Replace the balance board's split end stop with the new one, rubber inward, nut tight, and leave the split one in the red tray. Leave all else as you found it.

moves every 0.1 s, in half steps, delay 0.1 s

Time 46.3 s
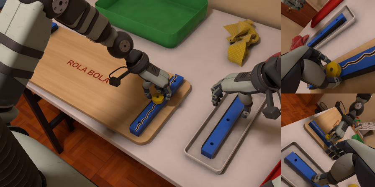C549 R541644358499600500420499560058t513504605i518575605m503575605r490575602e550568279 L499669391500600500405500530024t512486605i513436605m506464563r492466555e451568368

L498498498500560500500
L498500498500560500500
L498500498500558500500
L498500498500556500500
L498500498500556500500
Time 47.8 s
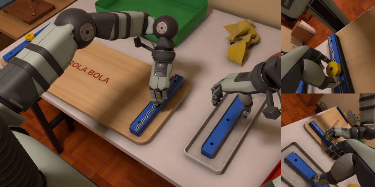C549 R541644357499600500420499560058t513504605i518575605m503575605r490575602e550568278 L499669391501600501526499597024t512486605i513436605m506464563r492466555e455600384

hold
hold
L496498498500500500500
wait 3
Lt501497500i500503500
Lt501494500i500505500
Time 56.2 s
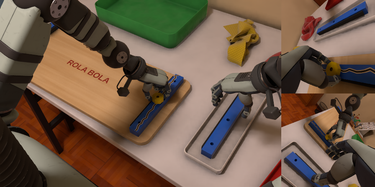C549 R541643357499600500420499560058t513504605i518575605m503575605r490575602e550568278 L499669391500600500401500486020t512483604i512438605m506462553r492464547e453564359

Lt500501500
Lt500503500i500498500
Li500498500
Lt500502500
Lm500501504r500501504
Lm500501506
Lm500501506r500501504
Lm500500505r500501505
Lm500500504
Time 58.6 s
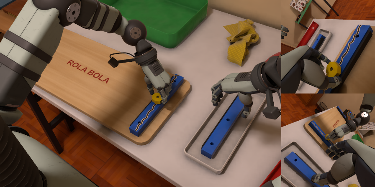C549 R541644358499600500420499560058t513504605i518575605m503575605r490575602e550568278 L499669391501600500438500578024t512486604i512435605m506464562r492466555e452578376

hold
hold
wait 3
Lt500497500i500503500
Lt500495500i500506500
hold
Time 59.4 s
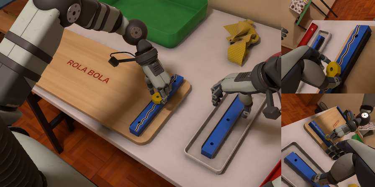C549 R541643357499600500420499560058t513504605i518575605m503575605r490575602e550568278 L499669391501600500438500579023t512485604i512436605m506464562r492466555e452578376

Lt500495500i500506500
Lt501498499i501504499
Lt501492498i501509498m500500499r500500499
Lt501487497i502514496m500500497r500500497
Lt501486497i502515496
Lt501486497m500500497
Lm500500497r500500498
Lr500500498
Lm500500497r500500498
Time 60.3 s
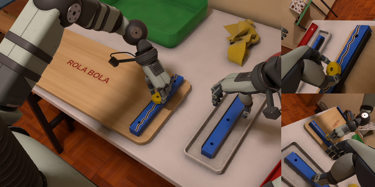C549 R541644357499600500420499560058t513504605i518575605m503575605r490575602e550568278 L499669391501600500438500579017t512481604i513441605m506463558r492466552e452578376

hold
Lm500500497r500500498
hold
hold
Lm500499499r500499498
hold
hold
hold
Lr500499499
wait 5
L498498498500490500500
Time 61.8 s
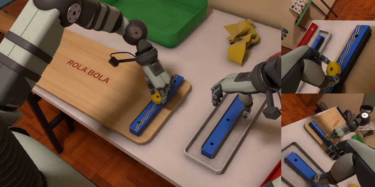C549 R541644357499600500420499560058t513504605i518575605m503575605r490575602e550568278 L499669391501600500438500579017t512481604i513441605m506463553r492464547e452578376

L498498498500468500500
L498498498500450500500
L498498498500442500500
L498498500500440500500
L500498500500440500500
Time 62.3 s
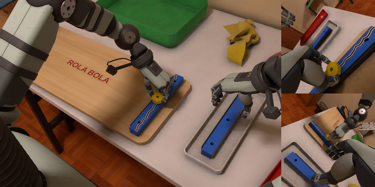C549 R541643357499600500420499560058t513504605i518575605m503575605r490575602e550568278 L499669391501600500416500554017t511481604i513441605m506463553r492464547e451572372

L498498500500448500500
L498498500500472500500t503486497
hold
hold
hold
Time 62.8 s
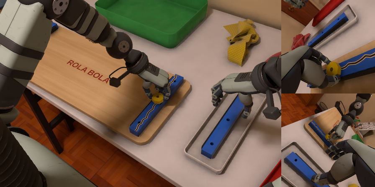C549 R541643357499600500420499560058t513504605i518575605m503575605r490575602e550568278 L499669391500600500402500521017t512481604i513441605m506463553r492464547e451567367

hold
hold
L498496500
hold
hold
L498494498
hold
L498500498
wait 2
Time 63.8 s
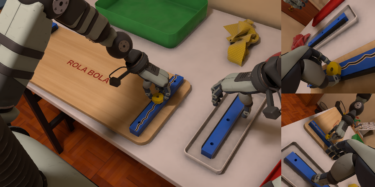C549 R541644357499600500420499560058t513504605i518575605m503575605r490575602e550568278 L499669391500600500402500521017t512481604i513441605m506463553r492464547e451567367

L498498500
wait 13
Lt501491498i501509498
Lt500498500i500502500
Lt500501500i500499500
hold
Lt500501500i500499500
Lt500501500
Lt500503500i500498500
Li500498500
Lt500502500
Lm500501504r500501504
Lm500500505
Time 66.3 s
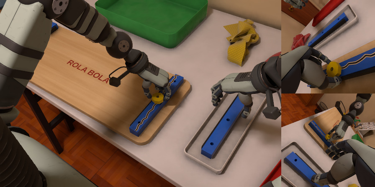C549 R541644357499600500420499560058t513504605i518575605m503575605r490575602e550568278 L499669391500600500402500521023t512486604i513437605m506463553r492464547e451567367

Li500499500m500500505r500501504
Lm500500505r500501505
Lt501500500m500500504
Lr500501504
Lm500500502r500500502
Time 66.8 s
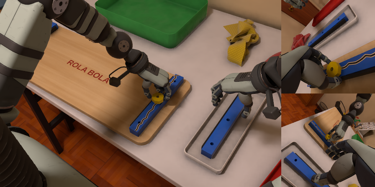C549 R541644357499600500420499560058t513504605i518575605m503575605r490575602e550568278 L499669391500600500402500521024t512486604i513436605m506463560r492466553e451567367

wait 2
Lt500497500i500503500
Lt500495500i500505500
Li500505500
Lt500495500i500505500
Lt500499500i500502500
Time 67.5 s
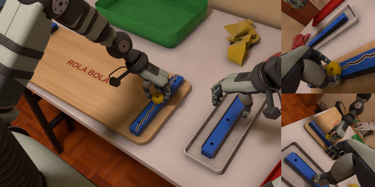C549 R541643357499600500420499560058t513504605i518575605m503575605r490575602e550568278 L499669391500600500402500521019t513482605i513439606m506463562r492466555e451567367

Lt500494499i500507499m500500499r500500499
Lt500490498i501511498m500500497r500500497
Lt501489497i502512497
Lt501487498i502513497m500500497
Lm500500497r500500498
Lt501487498r500500498
Lm500500497r500500498
hold
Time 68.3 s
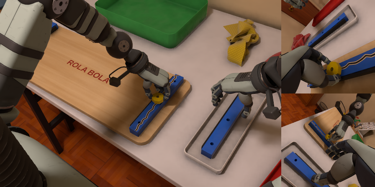C549 R541643357499600500420499560058t513504605i518575605m503575605r490575602e550568278 L499669391500600500402500521017t513481605i513441606m506463557r492466551e451567367

Lm500500497r500500498
hold
hold
Lm500499498r500499498
hold
hold
hold
Lr499499499
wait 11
Lt501492498i501509498
Lt500498500i500502500
Lt500501500i500499500
hold
Lt500501500i500499500
Lt500501500i500499500
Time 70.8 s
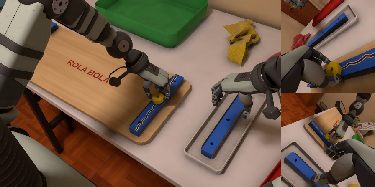C549 R541643357499600500420499560058t513504605i518575605m503575605r490575602e550568278 L499669391500600500402500521021t513483605i513438606m506462553r491464547e451567367

Lt500504500i500497500
Lt500503500
Lm500501502r500501502
Lt500500499m500500505r500501504
Lt500499500m500500505r500500505
Li500501500m500500505r501501505
Lm499500505r501501505
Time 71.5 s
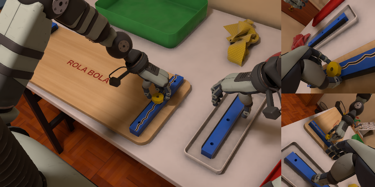C549 R541644357499600500420499560058t513504605i518575605m503575605r490575602e550568278 L499669391500600500402500521024t513486604i513436606m506463556r491465550e451567367

Lm499501504
Lm500501503
Lm500500501
Lm500500501
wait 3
L498498498500508500500
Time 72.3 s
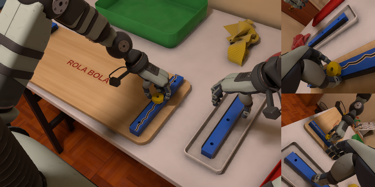C549 R541643357499600500420499560058t513504605i518575605m503575605r490575602e550568278 L499669391500600500402500521023t513485605i513436606m505464562r492466555e451567367

L498498498500530500500
L498500500500552500500
L498500500500560500500
L498500500500560500500
L500498500500558500500
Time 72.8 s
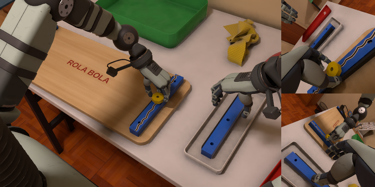C549 R541644358499600500420499560058t513504605i518575605m503575605r490575602e550568278 L499669391500600500418500557023t513485605i513436606m505464562r492466555e451572372

L500498498500556500500
L498498498500556500500
L498500498500554500500
L498500498500552500500
L498500498500550500500
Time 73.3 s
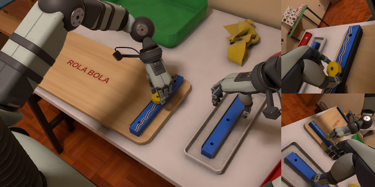C549 R541643357500600500420499560058t513504605i518575605m503575605r490575602e550568278 L499669391500600500459500591023t513485605i513436606m505464562r492466555e453583378

L496498498500546500500
L496498498500544500500
L498500498500544500500
L498500498500542500500
L496500498500540500500
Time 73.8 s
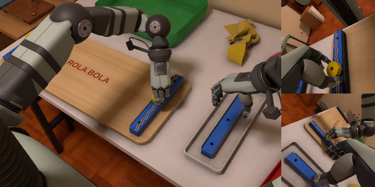C549 R541643357499600500420499560058t513504605i518575605m503575605r490575602e550568278 L499669391500600500503500600023t513485605i513436606m505464562r492466555e454595384

L496500496500540500500
L498500496500540500500
L498498496500544500500
L496498496500552500500
L496500496500558500500
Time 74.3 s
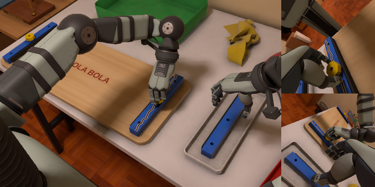C549 R541643357499600500420499560058t513504605i518575605m503575605r490575602e550568278 L499669391500600500543500590023t513485605i513436606m505464562r492466555e455603385

L498500498500552500500
L498498498502528500500
hold
L496498498500500500500
hold
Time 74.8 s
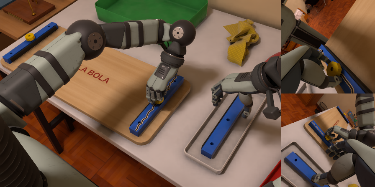C549 R541643357499600500420499560058t513504605i518575605m503575605r490575602e550568278 L499669391500600500567500574023t513485605i513436606m505464562r492466555e459605382

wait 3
Lt500497500i500504500
Lt500494500i500506500
Li500507500
Lt500497499i500503499
Lt501493498i501507498m500500499
Lt501489497i501512497m500500497r500500498
Lt501487497i501513497
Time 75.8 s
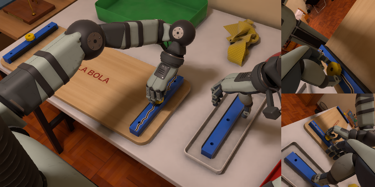C549 R541644357499600500420499560058t513504605i518575605m503575605r490575602e550568278 L499669391500600500567500574019t513483605i513439605m505463562r492466555e459606382

Lm500500497r500500497
Lm500500497
Lr500500498
L498498498m500500497r500500498
hold
Lm500500497r500500498
hold
Lm500500498r500500498
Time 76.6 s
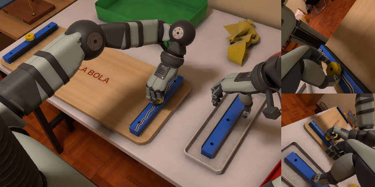C549 R541643357499600500420499560058t513504605i518575605m503575605r490575602e550568278 L499669391500600500567500574018t512482604i512440605m505463555r492466550e459606382

hold
hold
Lm500499499r499499499
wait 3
Lr500499499
hold
hold
L498498498500496500500
L498498498500484500500
L498498498500474500500
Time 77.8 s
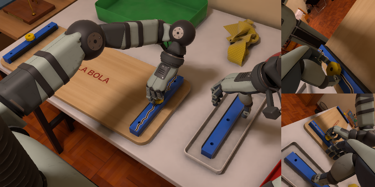C549 R541643357499600500420499560058t513504605i518575605m503575605r490575602e550568278 L499669391500600500566500575018t513482604i512440605m505462553r491464547e459606382

L496498498500470500500
L496498498500470500500
L496498498502470500500
L496498498502470500500
L498498498500470498500
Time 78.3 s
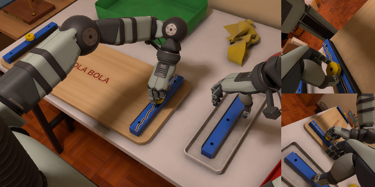C549 R541644357499600500420499560058t513504605i518575605m503575605r490575602e550568278 L499669391500600500544500590018t512482604i512440605m505462553r491464547e456603384

L498498498500470498500
L498498498500470500500
L498498498500470500500
L496498498500470500500
L496498498500470500500
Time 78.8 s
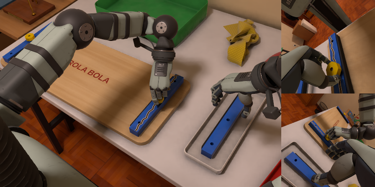C549 R541643357499600500420499560058t513504605i518575605m503575605r490575602e550568278 L499669391500600500516500599018t512482604i512440605m505462553r491464547e454599385

L498498498500470500500
L498498498500470498500
L496498498500470498500
L496498496500470500500
L498498496500470500500
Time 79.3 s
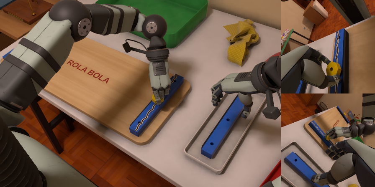C549 R541643357499600500420499560058t513504605i518575605m503575605r490575602e550568278 L499669391501600500487500599018t512482604i512440605m505462553r491464547e454592382

L498498498500474500500
L498498498500486500500
hold
hold
L498498498500492500500
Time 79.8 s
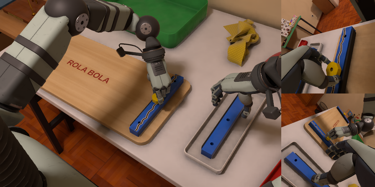C549 R541643357499600500420499560058t513504605i518575605m503575605r490575602e550568278 L499669391500600500470500595018t512482604i512440605m505462553r491464547e454587380

L498498498500472500500
L498498498500454500500
L498498498500446500500
L498498498500442500500
L498498498500440500500
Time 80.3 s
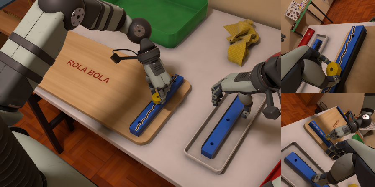C549 R541643357499600500420499560058t513504605i518575605m503575605r490575602e550568278 L499669391500600499442500582018t512482604i512440605m505462553r491464547e453580376

L498498498502438500500
L498498498502438500500
L498498498500438500500
L498498498500436500500
L498498498500438500500
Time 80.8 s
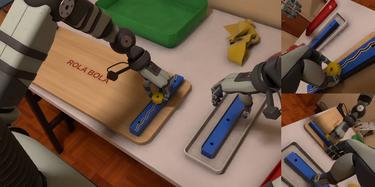C549 R541643357499600500420499560058t513504605i518575605m503575605r490575602e550568278 L499669391500600500407500535018t512482604i512440605m505462553r491464547e452570368

L498498498500456500500
hold
hold
L498498500500500500500
hold
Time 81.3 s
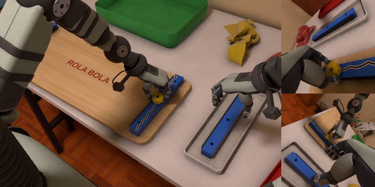C549 R541644357499600500420499560058t513504605i518575605m503575605r490575602e550568278 L499669391500600500400500504018t511482604i512440605m505462553r491464547e452565363

hold
hold
L498496500
hold
L496494498
L498498498
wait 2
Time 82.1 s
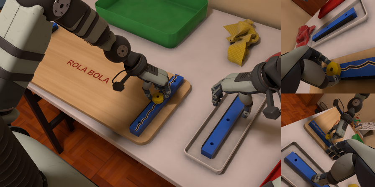C549 R541644357499600500420499560058t513504605i518575605m503575605r490575602e550568278 L499669391500600500400500504018t512482604i512440605m505462553r491464547e452565363

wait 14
Lt501494499i501506499
Lt500499500i500501500
Lt500501500i500499500
hold
Lt500501500i500499500
Lt500501500i500499500
Lt500502500i500498500
hold
Lt500501500m500500502r500501502
Lt501500500m500500505r500501504
Lm500502506r500502506
Lm500501506r500501505
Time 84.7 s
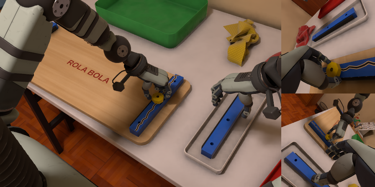C549 R541644357499600500420499560058t513504605i518575605m503575605r490575602e550568278 L499668391500600500400500504023t512485604i512436605m505463555r491465548e453565362

Lm500500505r500501505
hold
Lm500500502
Lm500500501
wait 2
L498500500500514500500
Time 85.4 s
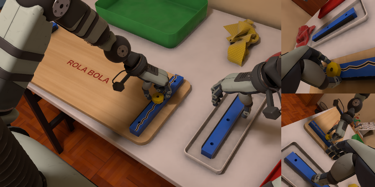C549 R541644357499600500420499560058t513504605i518575605m503575605r490575602e550568278 L499668391500600500400500504023t512485604i512436605m505464562r491467555e453565362

L498500500500538500500
L498500500500554500500
L498500500500560500500
L498498498500562500500
L498498498500560500500
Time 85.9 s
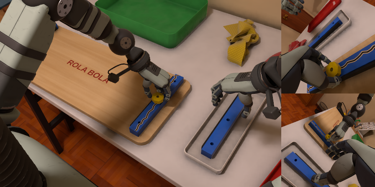C549 R541644357499600500420499560058t513504605i518575605m503575605r490575602e550568278 L499669391500600500408500540023t512485604i512436605m505464562r491467555e452570369

L498498498500558500500
L498500498500556500500
L498500500500554500500
L498500500500548500500
L498498498500526500500
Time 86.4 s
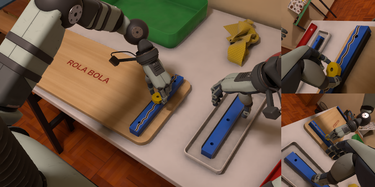C549 R541644357500600500420499561058t513504605i518575605m503575605r490575602e550568278 L499669391500600500443499582023t512485604i512436605m505464562r491467555e453580376

hold
hold
L498500498500500500500
L500500498
hold
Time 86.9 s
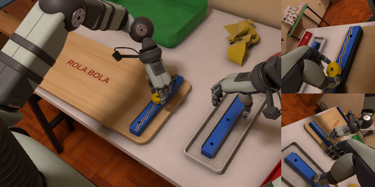C549 R541643357500600500420499560058t513504605i518575605m503575605r490575602e550568278 L499668391500600500453499589023t512485604i512436605m505464562r491467555e454582378

hold
Li500502500
Lt500496500i500505500
Lt500495500i500506500
Li500506500
Lt500501500i500506500
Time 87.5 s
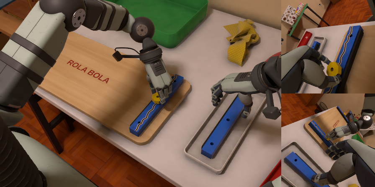C549 R541643357499600500420499560058t513504605i518575605m503575605r490575602e550568278 L499669391499600500453499588019t513483605i512440606m505464562r491467555e454582378

Lt500497499i501505499
Lt501492499i502509498m500500498r500499498
Lt501487498i502512497m500500497r500500497
hold
Lt501487498i502513497m500500497r500500498
Lm500500497r500500498
Lr500500498
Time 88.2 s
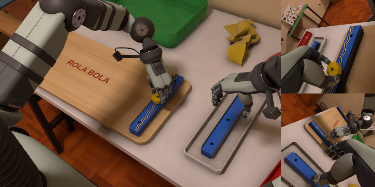C549 R541644357499600500420499560058t513504605i518575605m503575605r490575602e550568278 L499669391500600500453499588017t513482605i513441606m505463558r491466552e454582378

hold
Lm500500497r500499498
hold
hold
Lm500499498r500499498
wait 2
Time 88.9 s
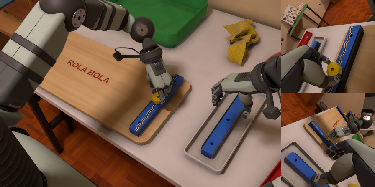C549 R541644357499600500420499560058t513504605i518575605m503575605r490575602e550568278 L499669391499600500453499588018t513482605i513441606m505463553r491465548e454582378

hold
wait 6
L496500498500494500500
L498498498500472500500
L498498498500452498500
L498498498500446498500
